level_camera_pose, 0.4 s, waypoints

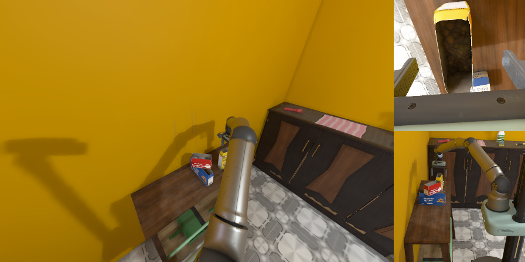R 227 643 736, 0 100 0, -48 0 88, 110. Base. Camera 1536, 0 55 84, 100 0 0
R557661434500600500452500588110 B500500500

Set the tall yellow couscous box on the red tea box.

R557672433500600500452500588070
